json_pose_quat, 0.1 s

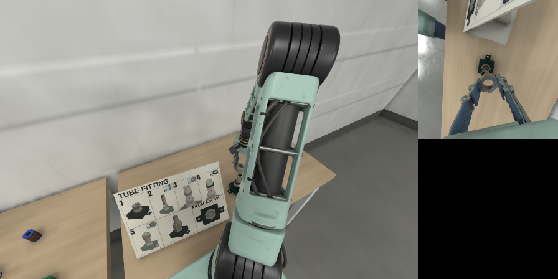R 364 -263 178, 1 0 -100, 90 45 1, 40. Base. Camera -6 98 788, 67 -34 -66, -45 -89 0
{"arm": {"position": [0.364, -0.263, 0.178], "rotation": [0.003, 0.526, 0.850, 0.003], "gripper": 0.040}, "base": [0.000, 0.000, 0.000]}

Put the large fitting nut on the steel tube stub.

{"arm": {"position": [0.355, -0.261, 0.162], "rotation": [-0.002, 0.527, 0.850, 0.002], "gripper": 0.035}}
